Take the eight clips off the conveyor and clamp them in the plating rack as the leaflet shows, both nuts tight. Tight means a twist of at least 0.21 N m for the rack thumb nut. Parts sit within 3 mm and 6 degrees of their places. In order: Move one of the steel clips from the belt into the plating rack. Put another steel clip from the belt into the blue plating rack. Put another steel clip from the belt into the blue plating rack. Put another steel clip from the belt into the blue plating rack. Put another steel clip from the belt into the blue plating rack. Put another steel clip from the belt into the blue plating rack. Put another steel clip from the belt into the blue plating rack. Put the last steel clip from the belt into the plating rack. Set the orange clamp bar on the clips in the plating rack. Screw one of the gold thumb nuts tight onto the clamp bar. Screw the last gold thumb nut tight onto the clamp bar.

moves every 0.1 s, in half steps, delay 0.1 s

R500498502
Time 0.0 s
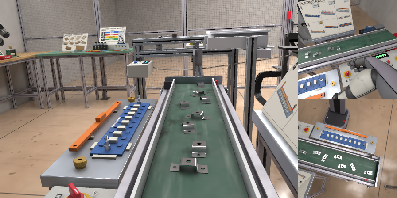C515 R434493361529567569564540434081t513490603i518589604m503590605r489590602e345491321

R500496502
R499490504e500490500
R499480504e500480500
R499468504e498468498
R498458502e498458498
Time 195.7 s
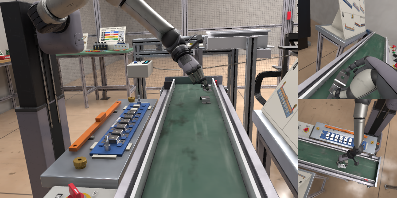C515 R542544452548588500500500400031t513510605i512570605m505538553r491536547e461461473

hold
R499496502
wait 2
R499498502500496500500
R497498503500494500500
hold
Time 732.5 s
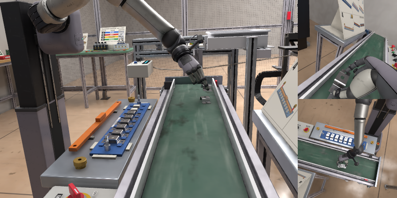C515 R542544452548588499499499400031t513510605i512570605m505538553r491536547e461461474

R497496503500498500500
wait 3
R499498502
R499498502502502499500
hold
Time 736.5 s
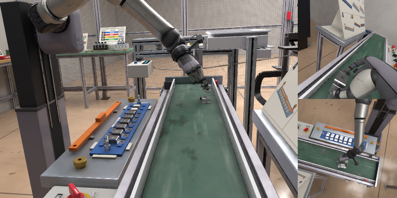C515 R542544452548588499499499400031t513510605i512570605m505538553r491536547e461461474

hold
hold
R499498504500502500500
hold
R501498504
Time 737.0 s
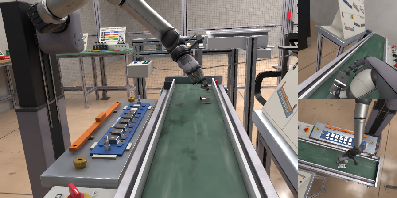C515 R542544452548588499499500400031t513510605i512570605m505538553r491536547e461461473

R501496502500502500500
hold
hold
hold
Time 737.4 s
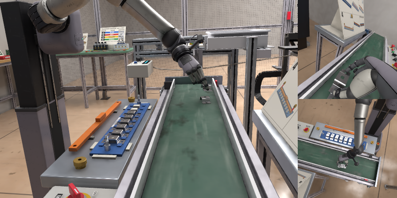C515 R542544452548588499498500400031t513510605i512570605m505538553r491536547e461461474

R497498503500498500500
hold
R497498503500498500500
R499496502
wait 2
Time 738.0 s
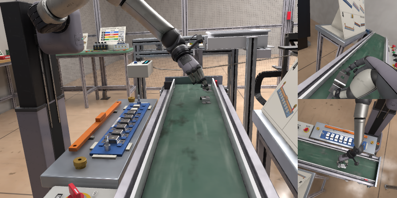C515 R542544453548588500499500400031t513510605i512570605m505538553r491536547e461461473

hold
R499498502500498500500
hold
hold
hold
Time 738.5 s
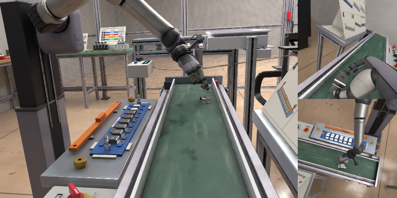C515 R542544453548588500500500400031t513510605i512570605m505538553r491536547e461461473

R496498501
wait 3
R499496502500502500500
R501496502500504500500
hold
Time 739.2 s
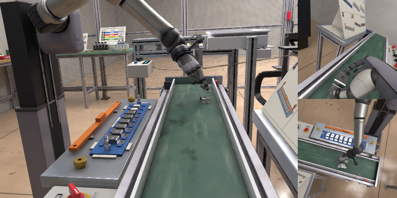C515 R542544452548588500500500400031t513510605i512570605m505538553r491536547e461461473

hold
hold
R497498505
R497498505498498499500
hold
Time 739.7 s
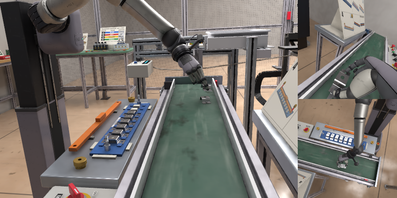C515 R542544452548588499498500400031t513510605i512570605m505538553r491536547e461461473

hold
R499498502500500500500
hold
hold
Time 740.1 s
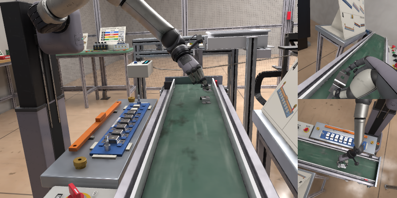C515 R542544453548588499499499400031t513510605i512570605m505538553r491536547e461461474

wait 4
R498496501
hold
hold
hold
R499496502500498500500
hold
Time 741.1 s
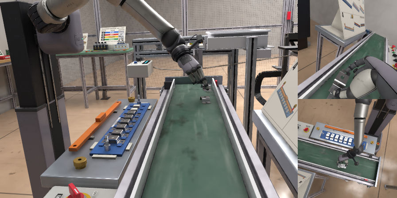C515 R542544452548588499499500400031t513510605i512570605m505538553r491536547e461461473

R497498503
hold
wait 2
R499496504502502499500
hold
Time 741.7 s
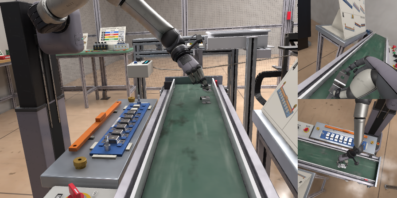C515 R542544452548588500500500400031t513510605i512570605m505538553r491536547e461461473

hold
R499498502
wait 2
R499498502498500501500
hold
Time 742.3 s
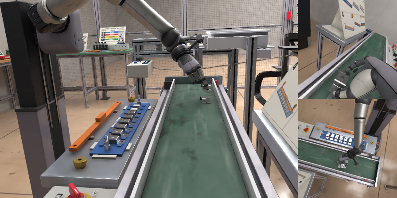C515 R542544453548588500499501400031t513510605i512570605m505538553r491536547e461461473

hold
R500498500500502500500
hold
hold
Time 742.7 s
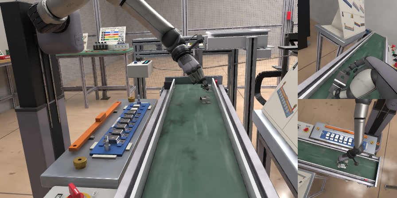C515 R542544452548588499499500400031t513510605i512570605m505538553r491536547e461461473

hold
hold
R497496503498502499500
hold
hold
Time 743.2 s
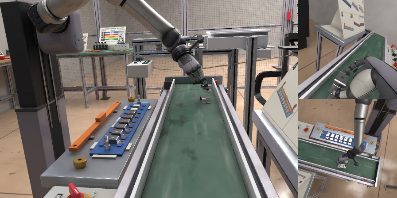C515 R542544452548588499498500400031t513510605i512570605m505538553r491536547e461461474

R499496504500500500500
hold
hold
R499498502500498500500
R499498502500496500500
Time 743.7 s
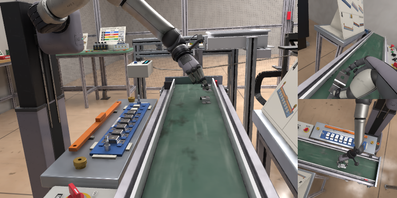C515 R542544453548588498498500400031t513510605i512570605m505538553r491536547e461461474

R498498501500496500500
hold
hold
hold
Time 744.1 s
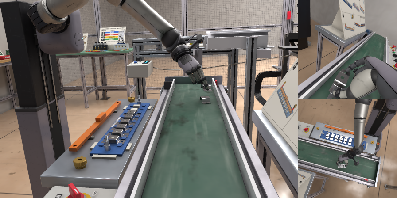C515 R542544452548588500500500400031t513510605i512570605m505538553r491536547e461461473

hold
hold
hold
R497498505500502500500
hold
R499498504
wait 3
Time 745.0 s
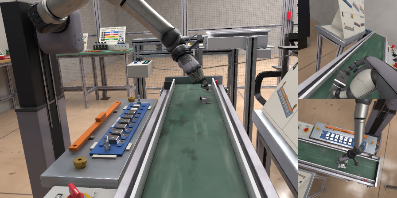C515 R542544453548588499499500400031t513510605i512570605m505538553r491536547e461461474

hold
R496498501500498500500
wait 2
R499496502
hold
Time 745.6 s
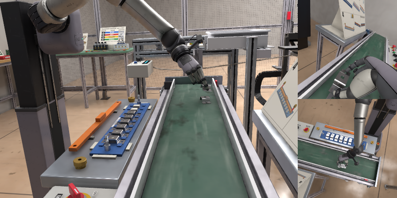C515 R542544452548588500500500400031t513510605i512570605m505538553r491536547e461461473

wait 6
R499498502499502498500
hold
hold
R499498502500500500500
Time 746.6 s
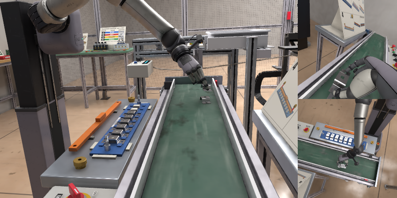C515 R542544453548588499499500400031t513510605i512570605m505538553r491536547e461461473

hold
hold
R499496502
hold
hold
R499496502500498500500
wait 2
R499498502498498501500
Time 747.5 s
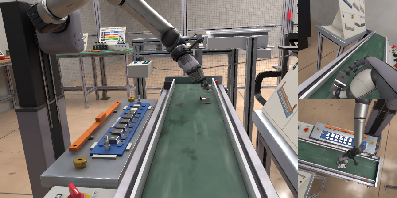C515 R542544453548588500500500400031t513510605i512570605m505538553r491536547e461461473

hold
hold
R499498502500500500500
hold
hold
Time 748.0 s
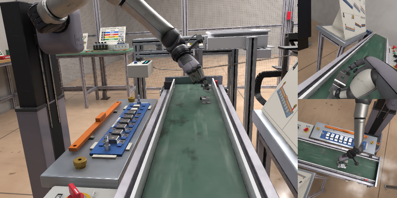C515 R542544453548588500501500400031t513510605i512570605m505538553r491536547e461461473

R497498503500504500500
hold
hold
hold
hold
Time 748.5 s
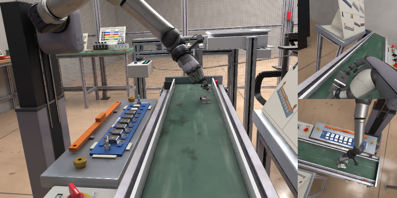C515 R542544453548588499499500400031t513510605i512570605m505538553r491536547e461461474

R500496500
hold
hold
hold
R497498503
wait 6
R499498502502500499500
hold
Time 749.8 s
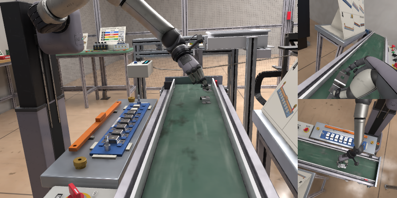C515 R542544452548588499499500400031t513510605i512570605m505538553r491536547e461461473

hold
hold
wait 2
R499496502498500499500
hold
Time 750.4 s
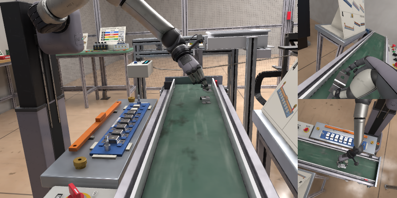C515 R542544452548588500499501400031t513510605i512570605m505538553r491536547e461461473

R499496504498498501500
hold
hold
hold
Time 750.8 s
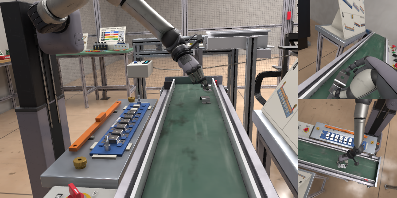C515 R542544453548588499499500400031t513510605i512570605m505538553r491536547e461461473

R498498501
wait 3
R499498502500498500500
hold
R497496503499498498500
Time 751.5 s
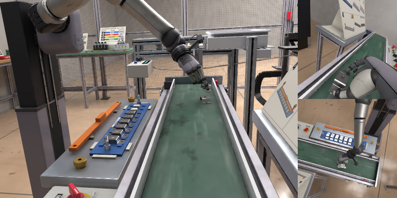C515 R542544452548588500500500400031t513510605i512570605m505538553r491536547e461461473

R497496503499498498500
hold
R499498502
hold
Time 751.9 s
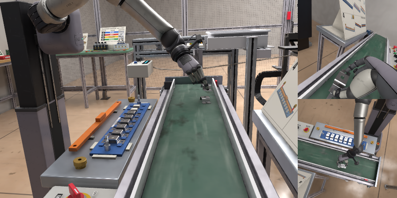C515 R542544452548587500501500400031t513510605i512570605m505538553r491536547e461461473

hold
hold
R499498502500502500500
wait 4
R499498504501500502500
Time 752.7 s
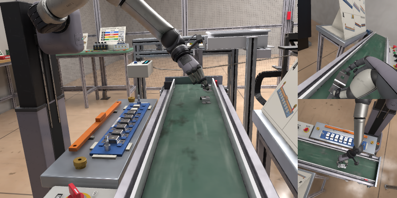C515 R542544452548588500500500400031t513510605i512570605m505538553r491536547e461461473

hold
hold
hold
R498496501499502498500
hold
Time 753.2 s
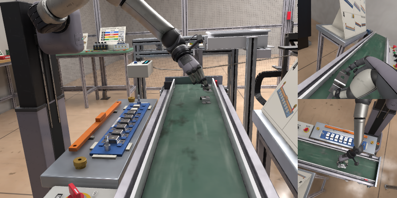C515 R542544453547588500500500400031t513510605i512570605m505538553r491536547e461461473

hold
hold
R497496503
R497496503498502501500
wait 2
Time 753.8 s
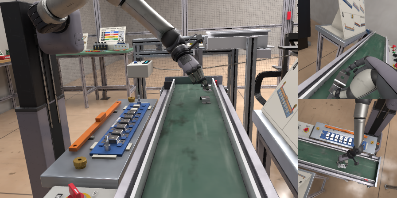C515 R542544452548588500499500400031t513510605i512570605m505538553r491536547e461461473

R499498504500500500500
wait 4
R498498501
hold
hold
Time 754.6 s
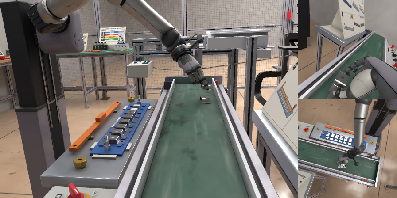C515 R542544453548588499499500400031t513510605i512570605m505538553r491536547e461461474

hold
hold
R499498502500502500500
hold
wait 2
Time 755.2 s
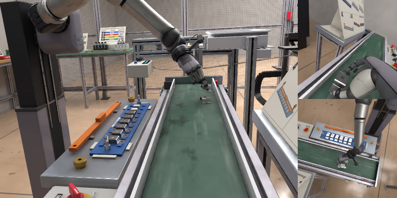C515 R542544452548588499498500400031t513510605i512570605m505538553r491536547e461461474

R499496502500498500500
hold
R499496502
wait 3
R499498502499498498500
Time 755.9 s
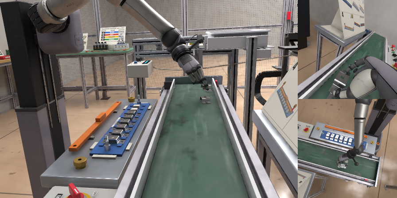C515 R542544452548588499499500400031t513510605i512570605m505538553r491536547e461461473

hold
hold
hold
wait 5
R497496503501502502500
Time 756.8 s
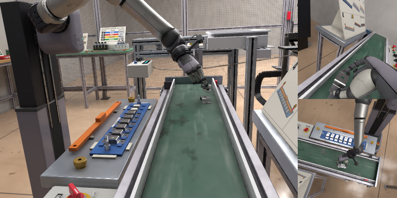C515 R542544452548588500500500400031t513510605i512570605m505538553r491536547e461461473

hold
R499496502500500500500
R499498502
hold
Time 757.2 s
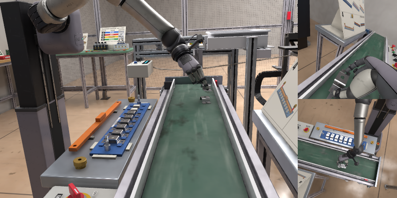C515 R542544452548588500499500400031t513510605i512570605m505538553r491536547e461461473

hold
R499498502500502500500
R501498502500504500500
hold
hold
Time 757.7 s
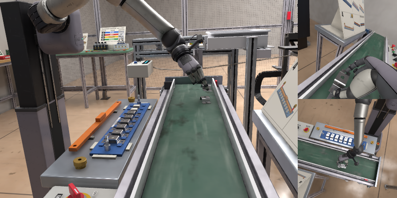C515 R542544452548588499498500400031t513510605i512570605m505538553r491536547e461461473

hold
hold
R497496503500496500500
R497496503498492501500
R497496503
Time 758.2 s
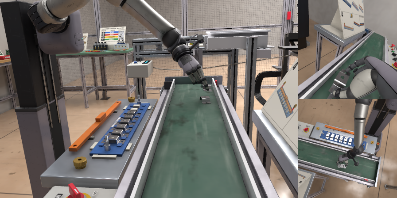C515 R542544452548588499498500400031t513510605i512570605m505538553r491536547e461461473

hold
hold
hold
R499498502502502499500
hold
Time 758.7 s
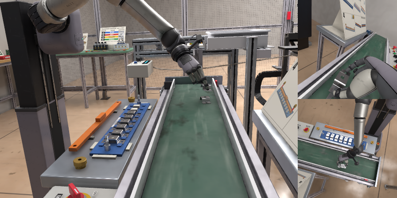C515 R542544453548588500501500400031t513510605i512570605m505538553r491536547e461461473

hold
hold
hold
R499498502498498499500
hold
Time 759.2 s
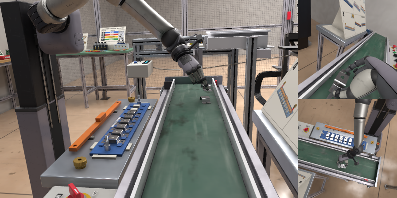C515 R542544453548588500500500400031t513510605i512570605m505538553r491536547e461461473

hold
R497496503500500500500
hold
hold
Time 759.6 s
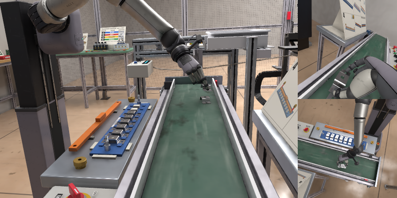C515 R542544453548588500501500400031t513510605i512570605m505538553r491536547e461461473

R500498500500502500500
hold
R501498502500502500500
hold
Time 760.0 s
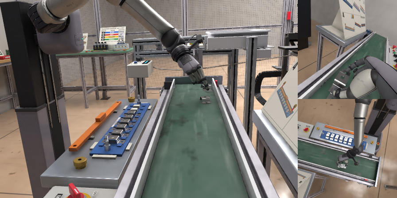C515 R542544452548588500500500400031t513510605i512570605m505538553r491536547e461461473

hold
hold
R497498503
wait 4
R499496502500502500500
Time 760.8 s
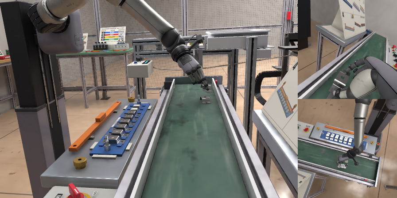C515 R542544452548588500500500400031t513510605i512570605m505538553r491536547e461461473

hold
hold
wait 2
R499498502500498500500
hold
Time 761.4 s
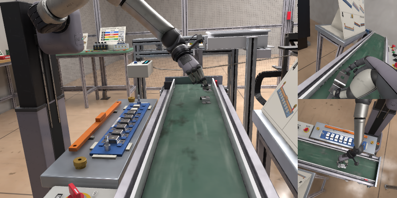C515 R542544452548588500499500400031t513510605i512570605m505538553r491536547e461461473

hold
hold
hold
R497498503498502501500
hold
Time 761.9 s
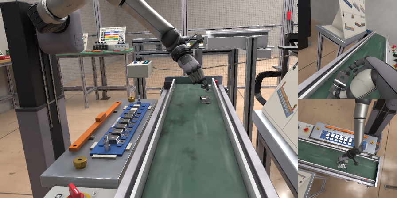C515 R542544452548588500500500400031t513510605i512570605m505538553r491536547e461461473

hold
R499496502
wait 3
R501498502501498498500
hold
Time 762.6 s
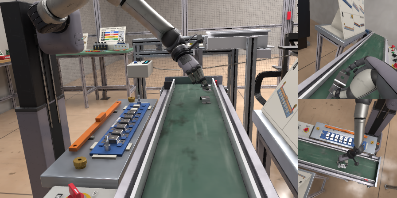C515 R542544452548588499499499400031t513510605i512570605m505538553r491536547e461461474

hold
hold
R497496503498502501500
R497496503498504501500
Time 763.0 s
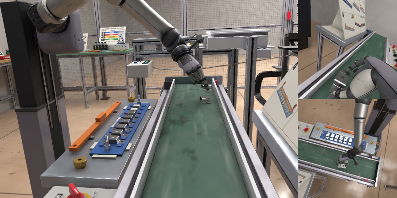C515 R542544452548588500500500400031t513510605i512570605m505538553r491536547e461461473

hold
R499498502
hold
hold
R499498502500496500500
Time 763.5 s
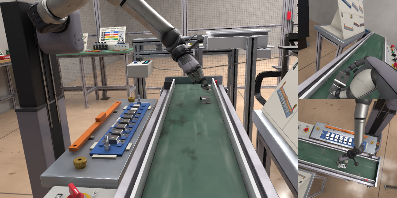C515 R542544452548588499498499400031t513510605i512570605m505538553r491536547e461461474

R499498502500494500500
hold
hold
hold
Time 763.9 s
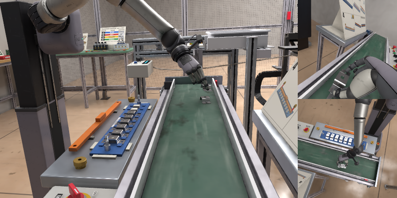C515 R542544452548588500501500400031t513510605i512570605m505538553r491536547e461461473

R499498502500502500500
R499498502502504499500
hold
R499496502500502500500
hold
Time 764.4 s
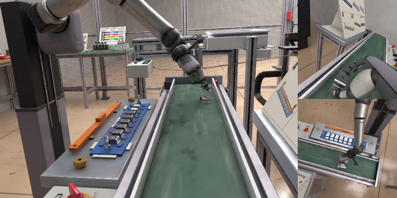C515 R542544452548588500499500400031t513510605i512570605m505538553r491536547e461461473

hold
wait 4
R499498502500498500500
hold
hold
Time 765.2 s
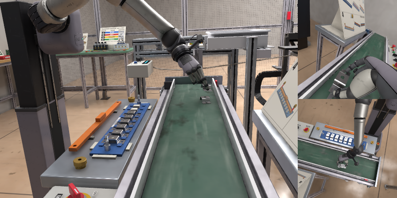C515 R542544452548588500499500400031t513510605i512570605m505538553r491536547e461461473

hold
hold
R499496502498502501500
hold
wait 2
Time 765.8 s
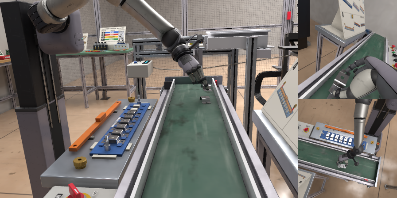C515 R542544452548588499499500400031t513510605i512570605m505538553r491536547e461461473

R497498503
R497498505499498498500
hold
R499498502
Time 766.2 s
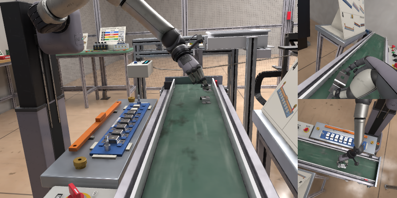C515 R542544453548588499499499400031t513510605i512570605m505538553r491536547e461461474

hold
hold
R499498502502502499500
hold
R498498501500502500500
